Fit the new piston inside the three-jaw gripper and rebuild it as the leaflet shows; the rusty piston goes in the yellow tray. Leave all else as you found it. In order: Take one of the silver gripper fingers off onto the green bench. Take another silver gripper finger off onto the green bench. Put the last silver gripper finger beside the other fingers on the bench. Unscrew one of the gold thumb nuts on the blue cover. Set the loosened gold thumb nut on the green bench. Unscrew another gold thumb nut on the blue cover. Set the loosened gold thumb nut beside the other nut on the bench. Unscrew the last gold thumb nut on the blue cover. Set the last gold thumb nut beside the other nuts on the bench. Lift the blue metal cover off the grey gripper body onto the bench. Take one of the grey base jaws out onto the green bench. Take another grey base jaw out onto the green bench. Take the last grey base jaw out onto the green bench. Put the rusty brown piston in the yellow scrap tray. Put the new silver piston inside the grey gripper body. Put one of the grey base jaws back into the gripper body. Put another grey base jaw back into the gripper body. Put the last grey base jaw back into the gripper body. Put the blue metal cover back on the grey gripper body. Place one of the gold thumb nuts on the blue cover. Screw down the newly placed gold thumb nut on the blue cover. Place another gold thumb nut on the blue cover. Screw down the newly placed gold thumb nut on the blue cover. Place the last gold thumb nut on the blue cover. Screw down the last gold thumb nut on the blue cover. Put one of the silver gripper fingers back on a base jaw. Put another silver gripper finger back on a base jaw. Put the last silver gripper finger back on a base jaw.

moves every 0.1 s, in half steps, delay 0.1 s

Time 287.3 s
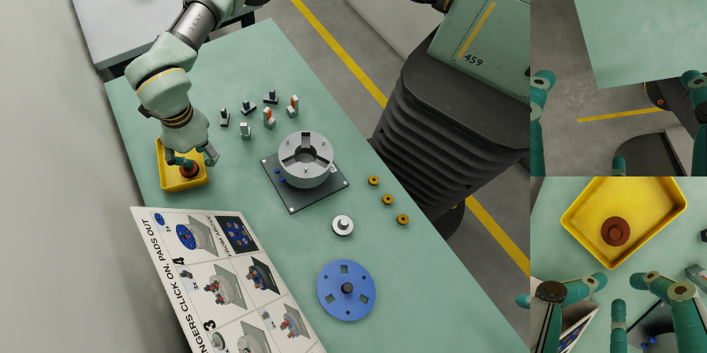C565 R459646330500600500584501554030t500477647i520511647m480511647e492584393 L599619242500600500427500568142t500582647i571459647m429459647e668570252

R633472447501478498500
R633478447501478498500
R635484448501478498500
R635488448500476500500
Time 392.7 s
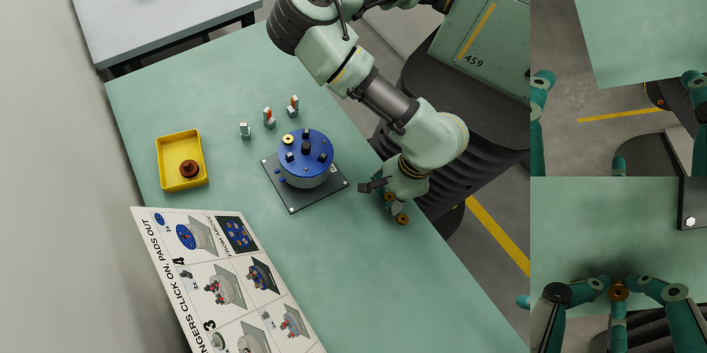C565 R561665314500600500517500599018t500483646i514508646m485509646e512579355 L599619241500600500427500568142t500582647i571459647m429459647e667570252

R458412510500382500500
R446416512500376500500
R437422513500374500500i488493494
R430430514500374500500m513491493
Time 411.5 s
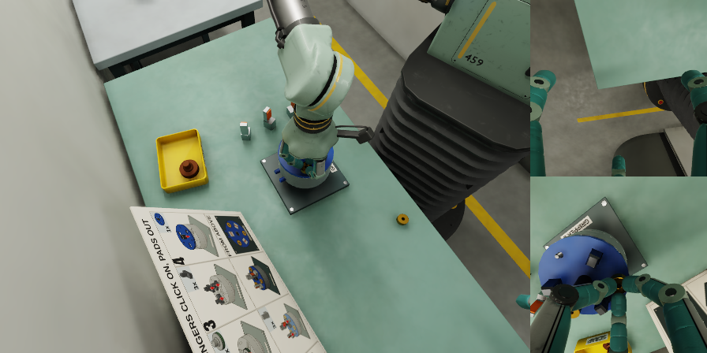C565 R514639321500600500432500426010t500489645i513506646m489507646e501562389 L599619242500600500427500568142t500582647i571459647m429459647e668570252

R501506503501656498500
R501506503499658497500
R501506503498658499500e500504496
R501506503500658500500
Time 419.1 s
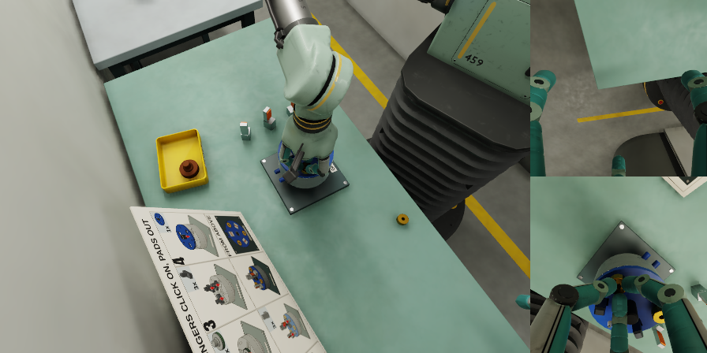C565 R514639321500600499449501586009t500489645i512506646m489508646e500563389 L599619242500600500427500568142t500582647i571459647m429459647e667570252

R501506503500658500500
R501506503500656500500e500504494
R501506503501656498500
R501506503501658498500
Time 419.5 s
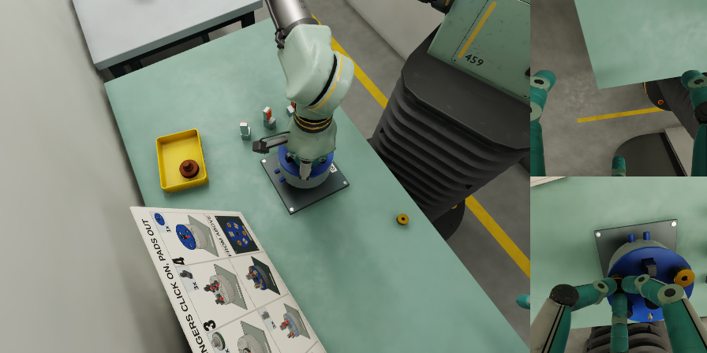C565 R514639321500600499529501596009t500489646i512506646m489508646e500564389 L599619242500600500427500568142t500582647i571459647m429459647e667570252

R501506503501658498500
R499506502501658498500
R499506502500658500500
R499506502500658500500
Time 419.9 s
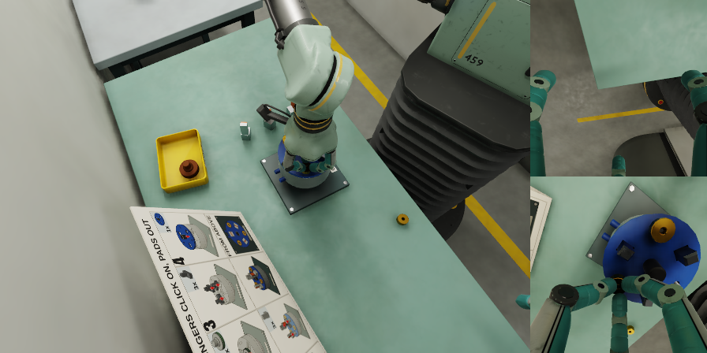C565 R514639321500600499590500543009t500489645i512506646m489508646e500564389 L599619242500600500427500568142t500582647i571459647m429459647e667570252

R499506502500658500500e498506493
R499506504501658498500
R499506504501658498500
R499506504501658498500
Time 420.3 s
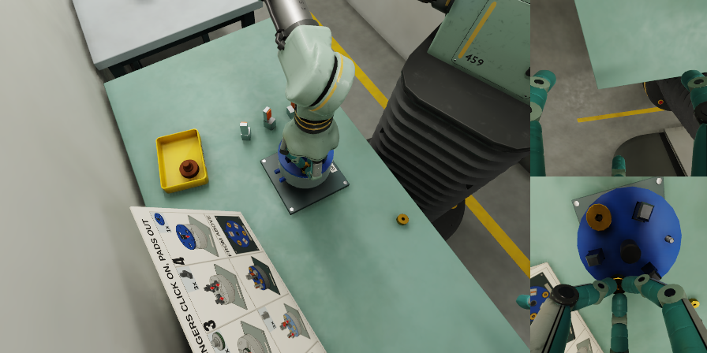C565 R514639321500600500588500452009t500489645i512506646m489508646e499565389 L599619241500600500427500568142t500582647i571459647m429459647e667570252

R499506504500658500500
R499506504500650500500
R500506504500612500500
hold
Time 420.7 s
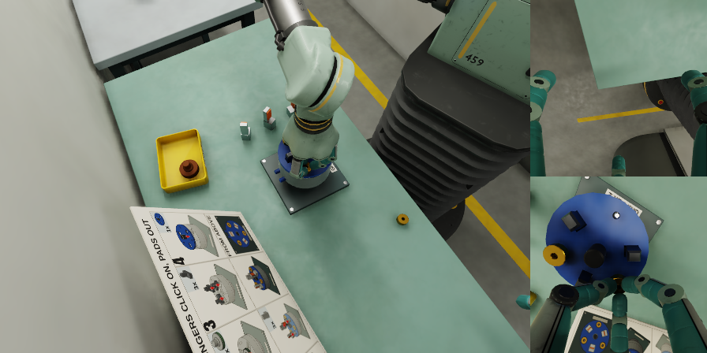C565 R514639321500600500529500404009t500489645i512506646m489508646e499566389 L599619241500600500427500568142t500582647i571459647m429459647e668570252

hold
hold
hold
hold
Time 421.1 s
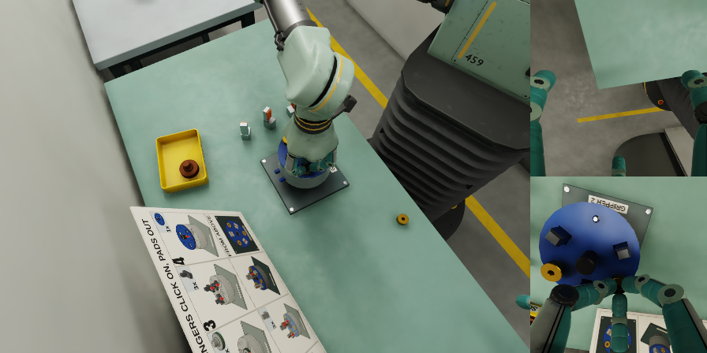C565 R514639321500600499517500402009t500489645i512506646m489508646e499566389 L599619241500600500427500568142t500582647i571459647m429459647e668570252

R500500504500488500500e504496495
R500496504500468500500t500503498i492496496m507495496
R500494504500432500500t500496500i500500499m500499499
R499494504500398500500t500491501i505504500m495502500
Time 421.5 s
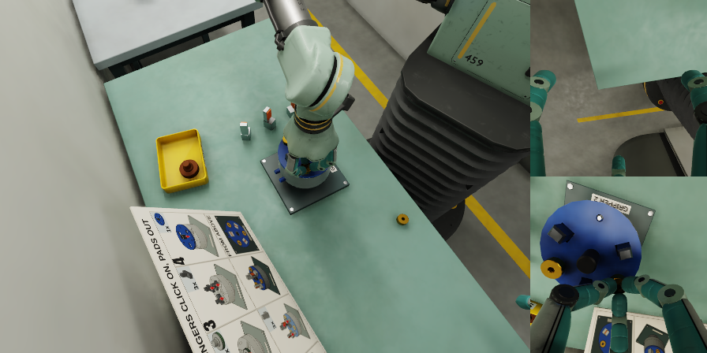C565 R514639321500600499526500404010t500489645i511506646m489508646e499565389 L599619241500600500427500568142t500582647i571459647m429459647e668570252

R500494504500372500500t500491502i507504501m494503501
R500496504500358500500t500494501m494503501
R501498503500354500500
R501498503500352500500i501500500m499500500
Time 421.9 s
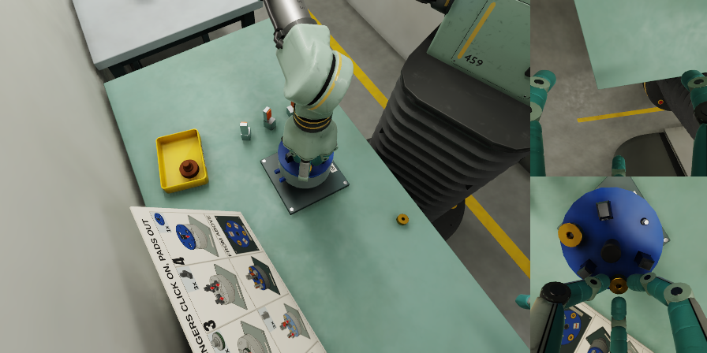C565 R514639322500600500586499449025t500480647i517510647m483510647e499565389 L599619242500600500427500568142t500582647i571459647m429459647e668570252

R501498503499352502500
R501498503499352502500
R501498503499352502500e505494493
R499498502500352500500
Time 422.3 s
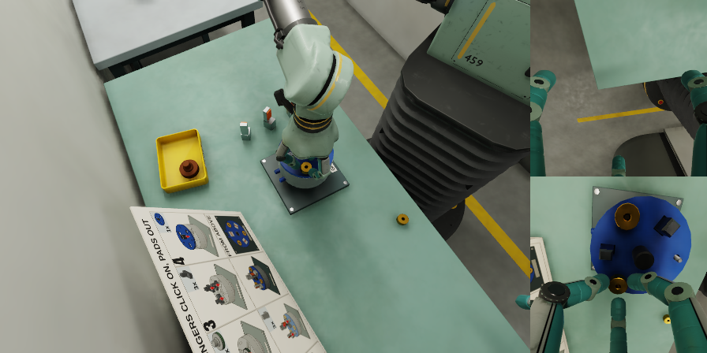C565 R514639322500600500597500525025t500480646i518510647m482510647e500564389 L599619241500600500427500568142t500582647i571459647m429459647e668570252

R501498503500352500500
R499498502500352500500
R501498503500352500500
R501498503500352500500
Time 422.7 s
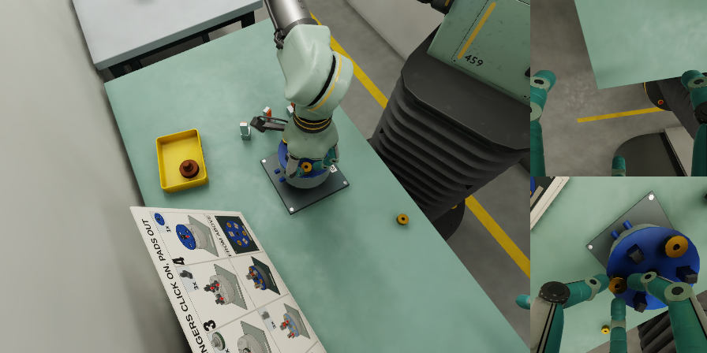C565 R514639322500600500549500587025t500480646i518510647m482510647e500564389 L599619241500600500427500568142t500582647i571459647m429459647e668570252

R501496503500354500500
R501496503500354500500
R501498503498352499500e504496495
R501498503498352499500
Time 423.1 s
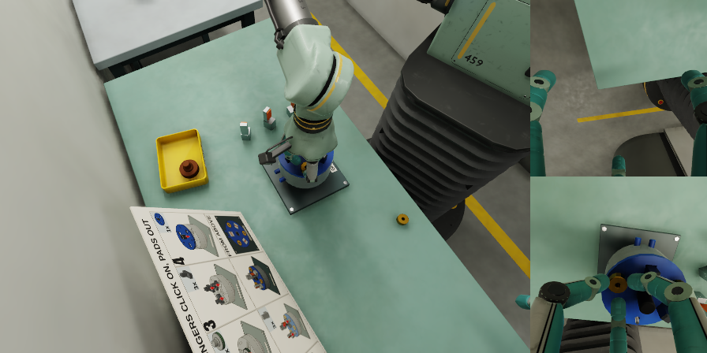C565 R514639322500600500473500596025t500480646i518510647m482510647e500563389 L599619241500600500427500568142t500582647i571459647m429459647e668570252

R501498503498352499500
R501498503500352500500
R499498502499352502500
R499498502499352502500
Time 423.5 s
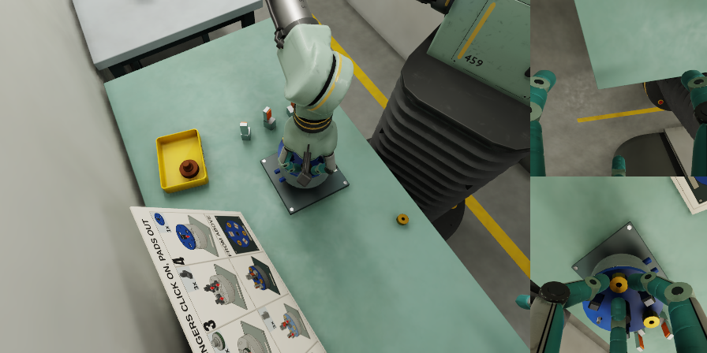C565 R514639322500600500417500556025t500480646i518510647m482510647e500563389 L599619242500600500427500568142t500582647i571459647m429459647e668570252

R501498503500352500500
R501498503500354500500
R501498503500354500500
R501498503500352500500t500504500i496498500m504498500
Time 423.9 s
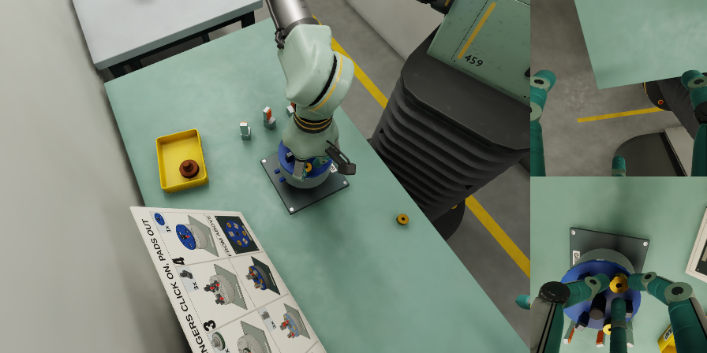C565 R514639321500600500402500481025t500480646i518510647m482510647e500563389 L599619241500600500427500568142t500582647i571459647m429459647e668570252

R501498503500352500500t500505500
R501498503500356500500i495498500m505498500
R501502503500382500500t500505500i495498500m505498500e502498494
R499506502500420500500t500502499i496498498m504498498
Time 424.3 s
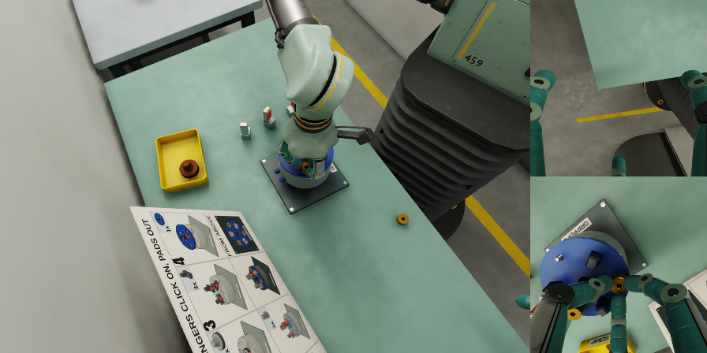C565 R514639321500600500444500417016t500484646i513508647m486508647e500563389 L599619241500600500427500568142t500582647i571459647m429459647e668570252

R501506503500496500500t500507497i491495495m509495495
R501506503500566500500t500511495i486491492m514492492
R500506504500618500500t500512495i484490491m517491491
R500506504501644498500
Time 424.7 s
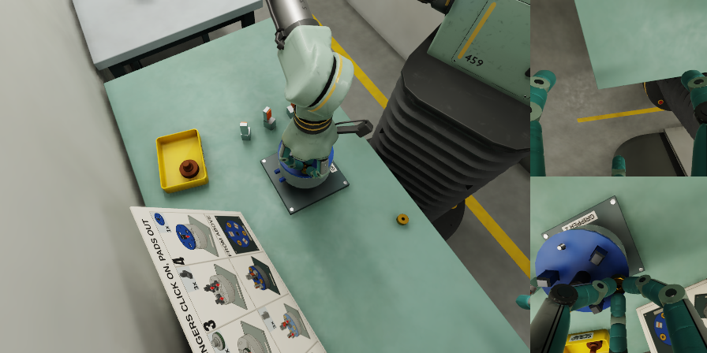C565 R514639321500600499447499415010t500489645i511507646m488506646e501562389 L599619241500600500427500568142t500582647i571459647m429459647e668570252

R500506504501654498500
R500506504501656498500m516491490
R500506504501658498500t500510494e498508493
R502506505500658500500
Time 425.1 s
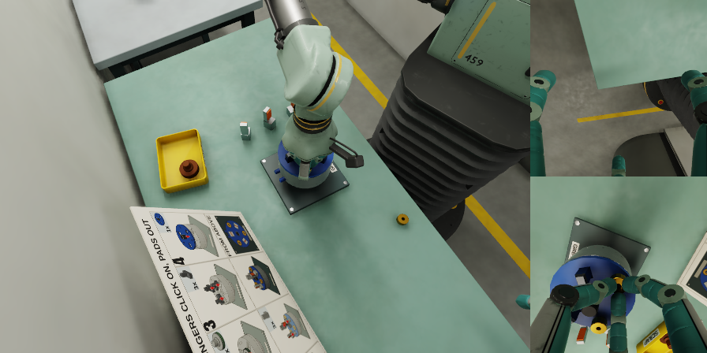C565 R514639321500600499402500479009t500489646i512507646m489506646e500563389 L599619242500600500427500568142t500582647i571459647m429459647e668570252

R503506503500658500500
R503506503500658500500
R501506503501656498500
R501506503501658498500e498506493
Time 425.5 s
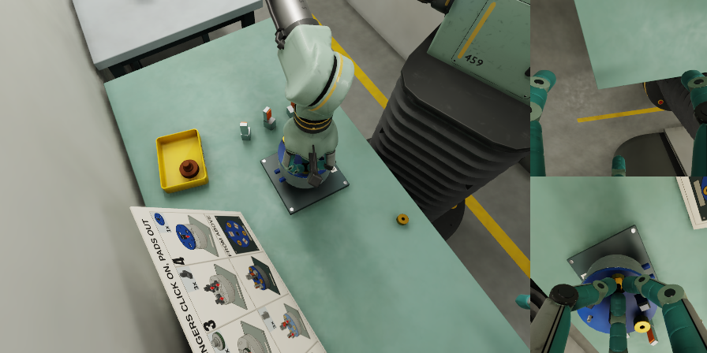C565 R514639321499600499419500558009t500489645i512506646m489506646e500563389 L599619242500600500427500568142t500582647i571459647m429459647e667570252

R501506503501658498500
R501506503500658500500
R501506503500658500500
R501506503500658500500
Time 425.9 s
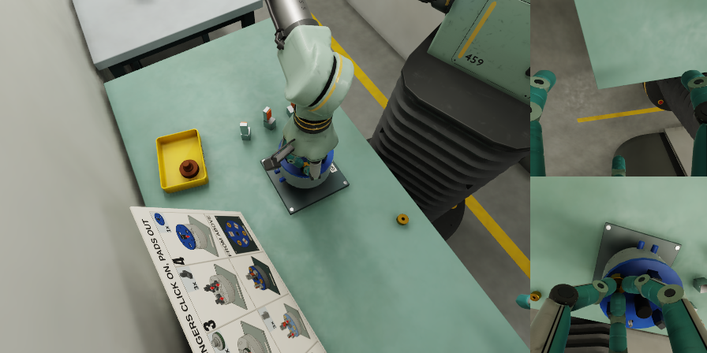C565 R514639322500600500489500599009t500488646i512506646m489506646e500563389 L599619242500600500427500568142t500582647i571459647m429459647e667570252

R499506502500658500500
R499506502498658499500
R499506502498656499500e497510497
R499506502498656499500
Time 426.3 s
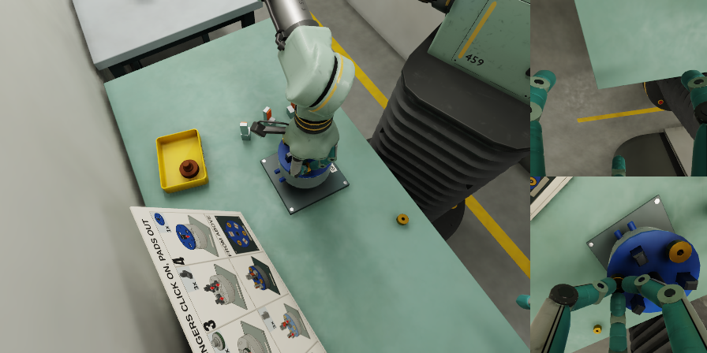C565 R514639321500600500566500575009t500488646i512506646m489506646e500564389 L599619242500600500427500568142t500582647i571459647m429459647e667570252

R499506502500658500500
R499506504500658500500
R499506504500658500500
R499506504500658500500e497508497
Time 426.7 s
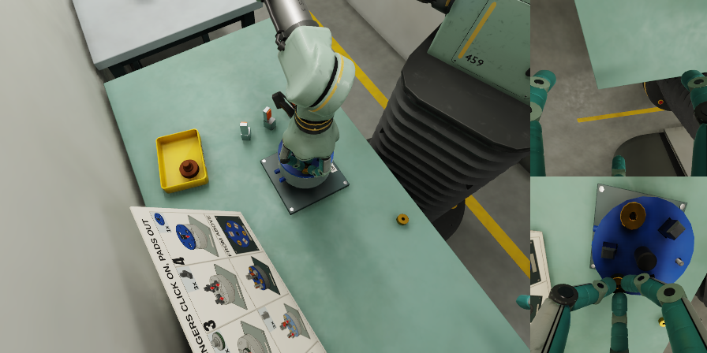C565 R514639321500600500600500502010t500488646i513504646m490508646e499565389 L599619241500600500427500568142t500582647i571459647m429459647e667570252

R499506504501658498500
R499506504501658498500
R499506504501660498500
R500504504500652500500
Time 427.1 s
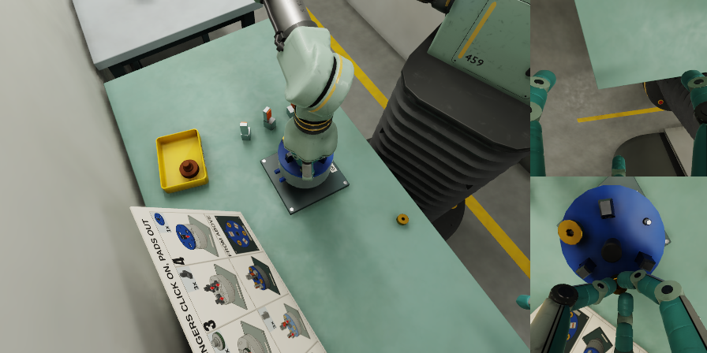C565 R514639321500600500569500428012t500489645i514498645m494514645e499566389 L599619241500600500427500568142t500582647i571459647m429459647e667570252

R499504504500612500500
R499502502500568500500
R499502502
hold
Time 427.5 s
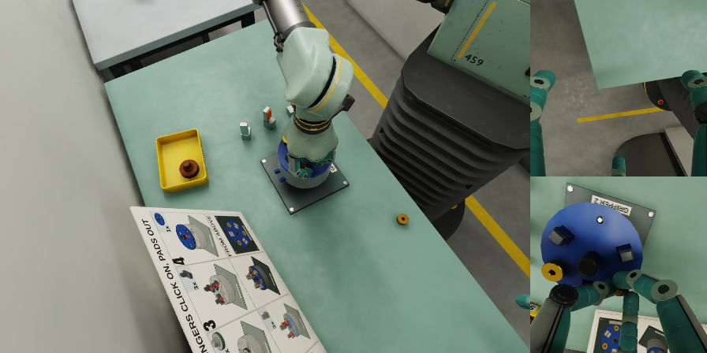C565 R514640322500600500519500402011t500490644i513494644m500517644e498567389 L599619242500600500427500568142t500582647i571459647m429459647e667570252

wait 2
R500498500t500508496i485502493m505482493
R500496500t500504498i489504495m501485496
R500494500t500496501i498509500m492490500
R500492500t500490503i505513503m485494503
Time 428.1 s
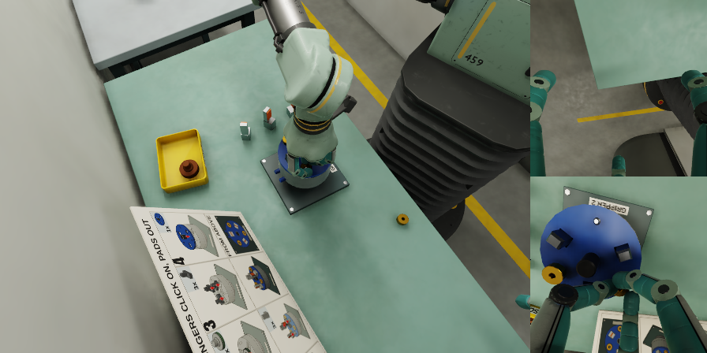C565 R514640322500600501516501401012t500490644i513494644m500517643e498567389 L599619242500600500427500568142t500582647i571459647m429459647e667570252

R499480502t500489503i507515503m483495503
R501468503499498502500i506512503m485496503
R518460498500476500500t500492500i507509501m487500501
R538460489500448500500i504505500m492501500e521470478
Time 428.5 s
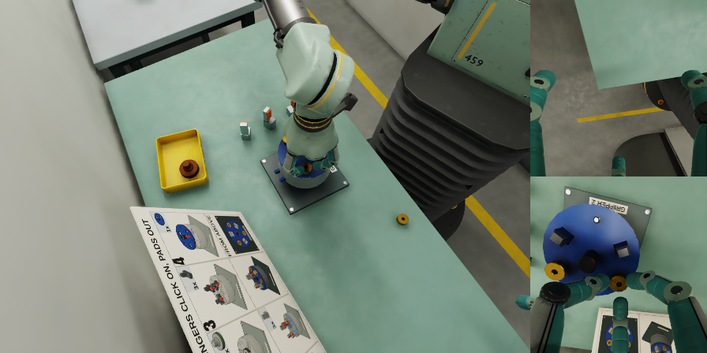C565 R514637321500600500517500401025t500479647i519509647m483511646e499566389 L599619241500600500427500568142t500582647i571459647m429459647e668570252

R561478480500418500500t500496500m496501500
R579500472500398500500
R589518469500386500500
R591528468500380500500
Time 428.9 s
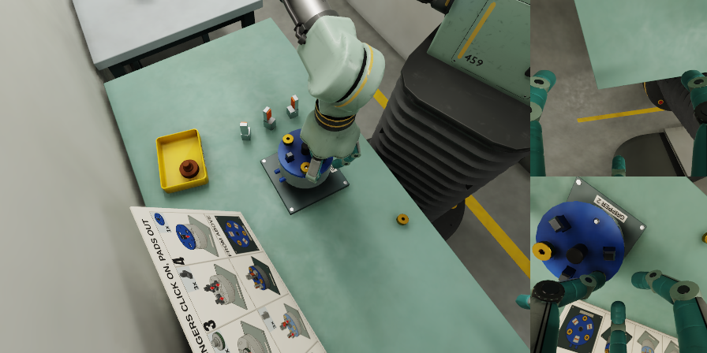C565 R523634318500600500556500417035t500475647i522513646m478512647e502562385 L599619242500600500427500568142t500582647i571459647m429459647e668570252

R590532470500378500500
R589536469498376499500
R588538471500376500500
R588540471498376499500
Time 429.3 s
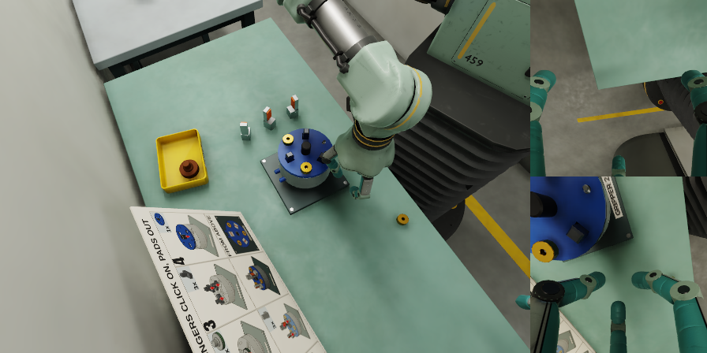C565 R537640313500600500595500469035t500474647i522513646m478512647e505563375 L599619241500600500427500568142t500582647i571459647m429459647e668570252

R588542471500378500500
R586544470500378500500
R585546472500378500500
R583550472501378498500
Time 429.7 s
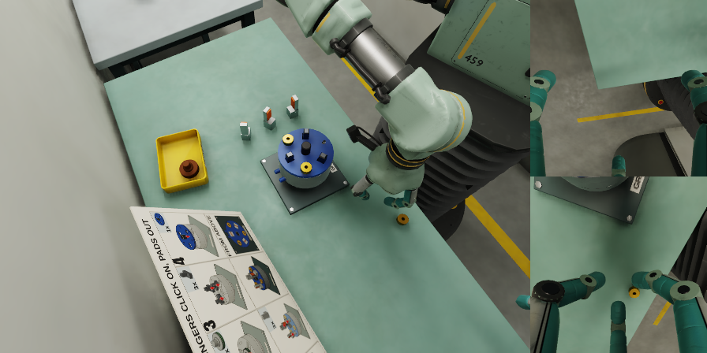C565 R552647307499600500591501542035t500474647i522513646m478512647e512567361 L599619241500600500427500568142t500582647i571459647m429459647e668570252

R581552473499378497500
R576558475498380499500
R561560480498390499500e541532443
R548558486500406500500
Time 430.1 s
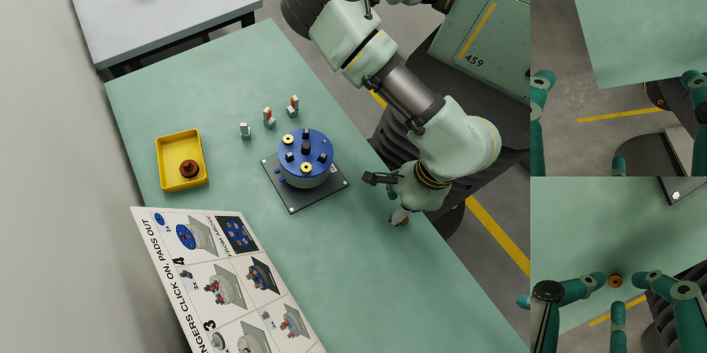C565 R564657303500600500547500588035t500474647i522513646m478512647e519572350 L599619241500600500427500568142t500582647i571459647m429459647e667570252

R528542493500438500500
R515522499500466500500
R504508501
R499500502498496499500
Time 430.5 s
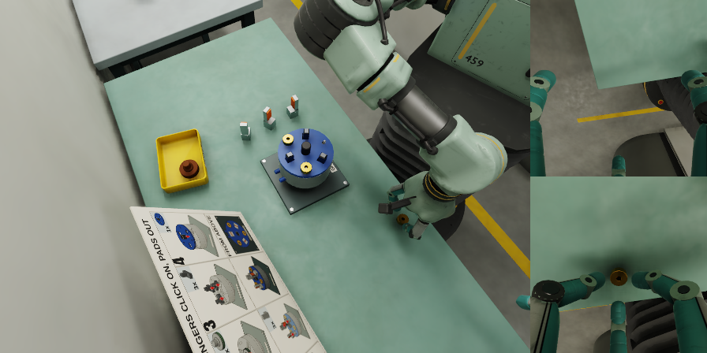C565 R568662301500600500522500598035t500474647i522513646m478512647e522575346 L599619241500600500427500568142t500582647i571459647m429459647e667570252

hold
hold
R500506504
R500516504
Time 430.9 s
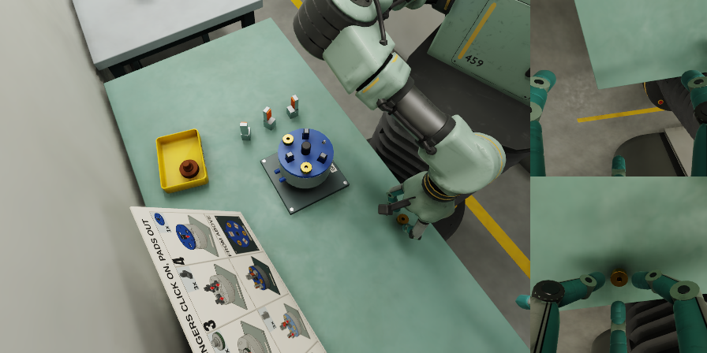C565 R568662301500600500521500598035t500474647i522513646m478512647e522575347 L599619241500600500427500568142t500582647i571459647m429459647e667570252

R499526504
R499532504
R499530502
R499524502
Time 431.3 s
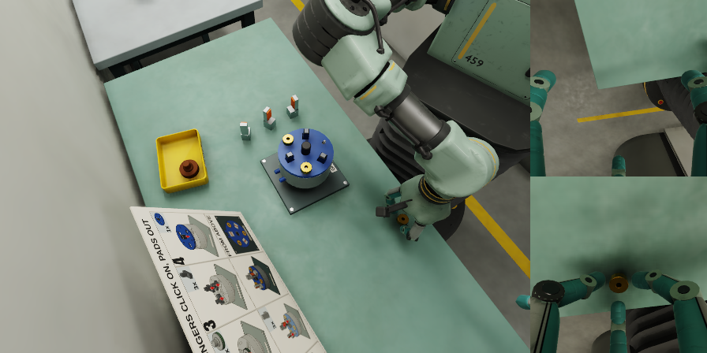C565 R568666301500600500521500598035t500474647i522513646m478512647e522577346 L599619241500600500427500568142t500582647i571459647m429459647e667570252

R501514503
R500506504
hold
Rt500504500i497498500m504498500
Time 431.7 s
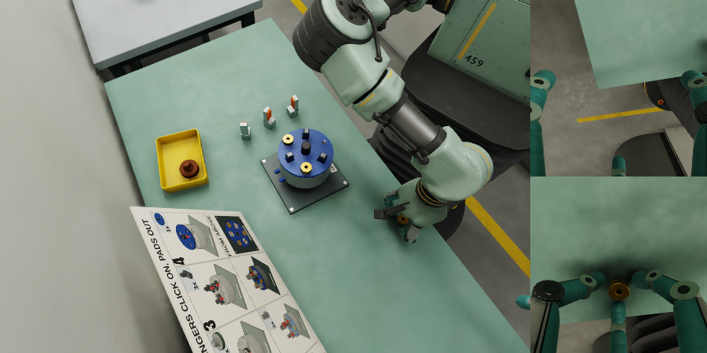C565 R568669301500600500521500598035t500474647i522513646m478512647e522580345 L599619241500600500427500568142t500582647i571459647m429459647e667570252

Rt500505500i496498500
Rt500505500i496498500m505498500
Rt500505500i496498500m505498500
Rt500505500i496498500m505498500
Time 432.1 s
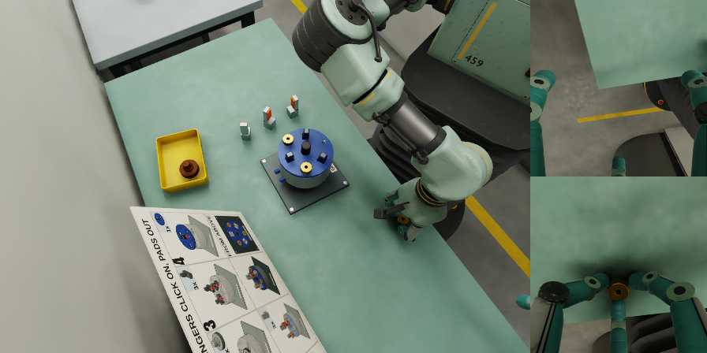C565 R568669301500600500521500598025t500480647i518511646m482510647e521580345 L599619241500600500427500568142t500582647i571459647m429459647e667570252

Rt500505500i496498500m504497500
Rt500500499i496497500m500499500
Rt500503498i497498498m504497498
Rt500507497i492495496m509495495
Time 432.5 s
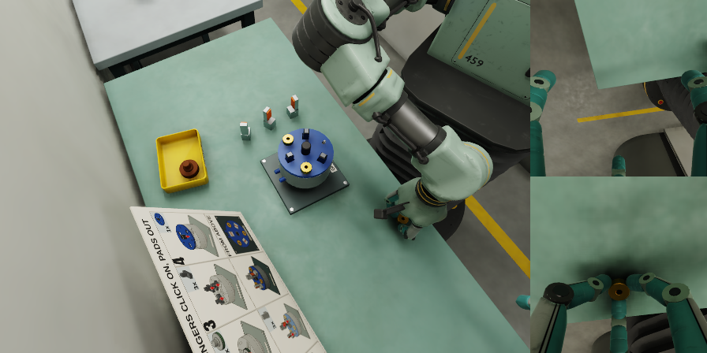C565 R568669301500600500521500598021t500481647i516509647m484510647e521580345 L599619241500600500427500568142t500582647i571459647m429459647e667570252

Rt500511496i489494494m513493493
Rt500509497i492495496m511494495
Rm510493495
hold
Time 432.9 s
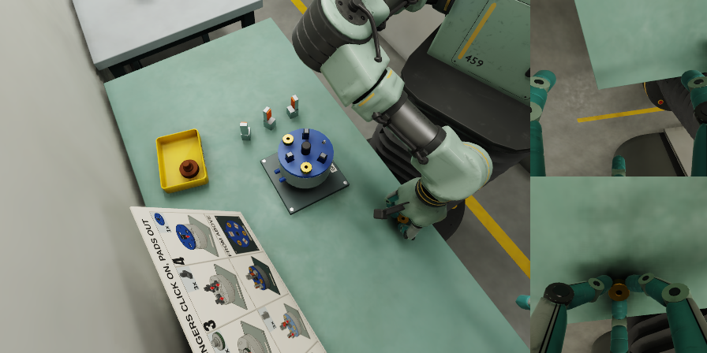C565 R568669301500600500521500598019t500483647i515509646m485510646e521580345 L599619241500600500427500568142t500582647i571459647m429459647e667570252

Rm509493495
hold
hold
R499484504500492500500
R495468507500480500500
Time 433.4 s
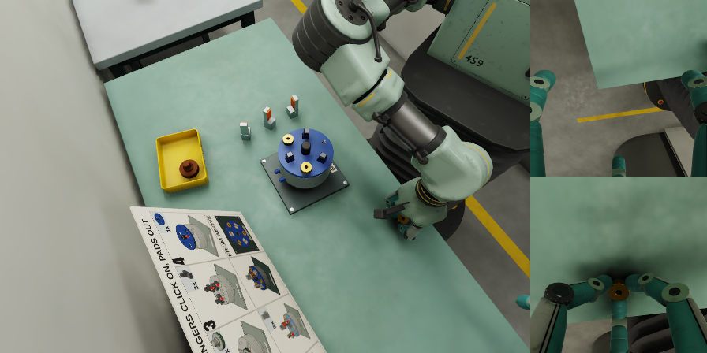C565 R568669301500600500521500598019t500483647i515509646m485509646e521580345 L599619241500600500427500568142t500582647i571459647m429459647e667570252

R483448517500452500500
R470436529500422500500
R455428541500398500500
R448428549500386500500t500508496i491495495m510492495
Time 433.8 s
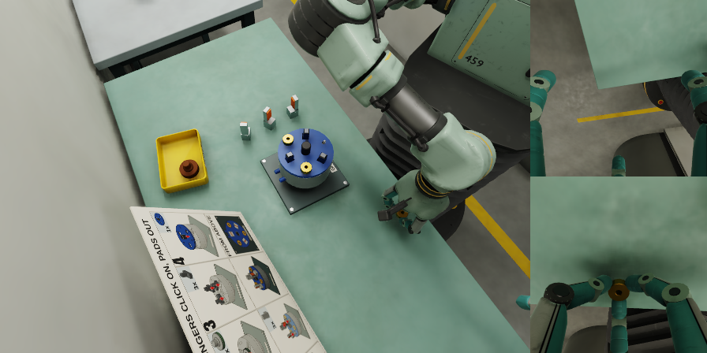C565 R565662304500600500494500600019t500483647i515509646m485509646e520575348 L599619241500600500427500568142t500582647i571459647m429459647e667570252

R441430555500382500500t500509495i489495494m511491494
R438434558500378500500t500511495i488494494m512491493
R435438559500378500500i488493494m514491493
R433440558500378500500m514491492
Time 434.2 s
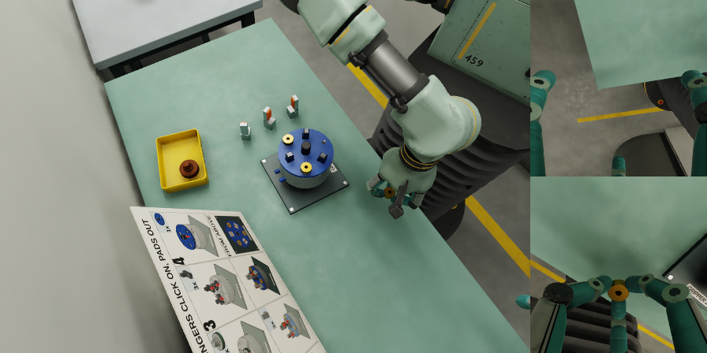C565 R556651312500600500436500577018t500483646i514509646m485509647e514566359 L599619241500600500427500568142t500582647i571459647m429459647e667570252

R433442560500378500500i489493494
R432444562500378500500
R431446564500376500500
R431448564502376501500
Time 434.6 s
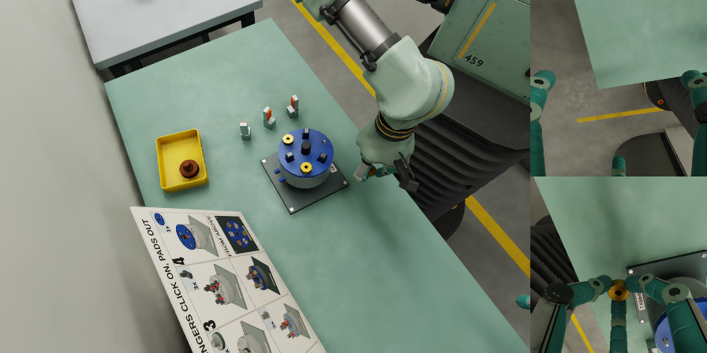C565 R545643321500600499402500522018t500483646i514508646m485509646e508560374 L599619241500600500427500568142t500582647i571459647m429459647e668570252

R429452563501376503500e478476592
R429456565499378502500e480482593
R426464566500378500500e480490593
R429476565500382500500e480500588
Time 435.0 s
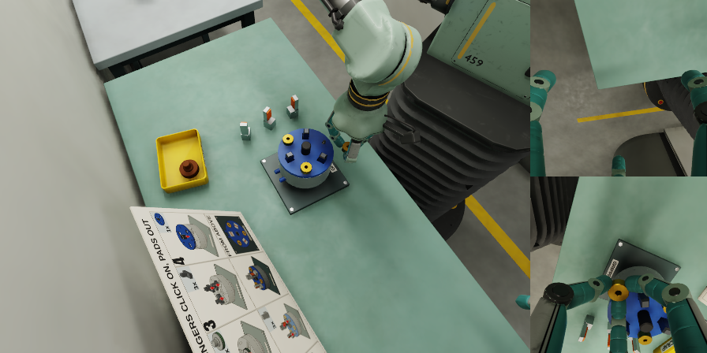C565 R532635331500600499413500450018t500483646i514508646m485509646e503556393 L599619241500600500427500568142t500582647i571459647m429459647e668570252

R444502552502404501500
R464524533502432501500
R485528518502462501500
R495520507
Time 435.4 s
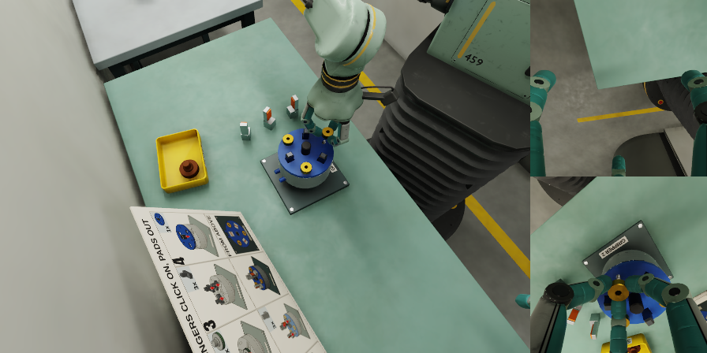C565 R525636338500600500441500419018t500483646i514508646m485509646e501557401 L599619242500600500427500568142t500582647i571459647m429459647e668570252

hold
hold
R501498503
hold
hold
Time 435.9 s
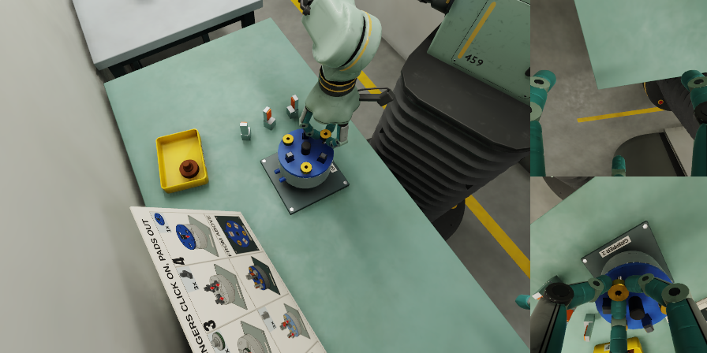C565 R525638338500600500445500416018t500483646i514508646m485509646e500559401 L599619242500600500427500568142t500582647i571459647m429459647e668570252

R500502500501500503500
R499504497
R501508498
R500508500501500503500
R501510503
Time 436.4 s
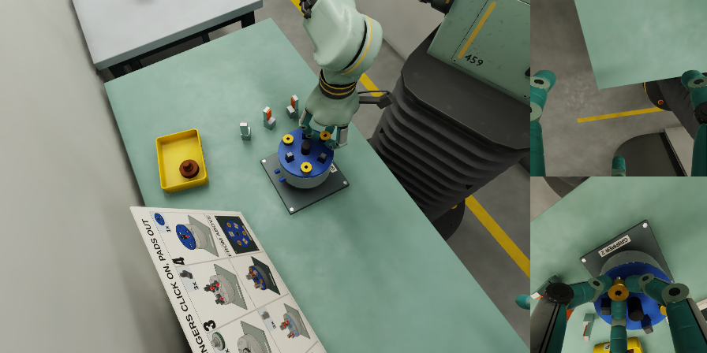C565 R525639338499600501445500416018t500483646i514508646m485509646e500559400 L599619241500600500427500568142t500582647i571459647m429459647e668570252

R501510503
R501508503
R501506503
R499504502
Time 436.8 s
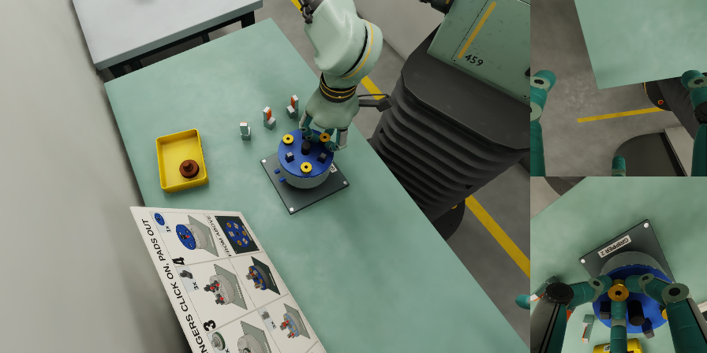C565 R525640338498600501445500416018t500483646i514508646m485509646e500559399 L599619242500600500427500568142t500582647i571459647m429459647e668570252

R499504502
R499504502t499510495i491495495m511491494
Rt499509496i492496496m509492495
R499502502t499510495i491495495m510491494
Rt499511495i489494495m512491493
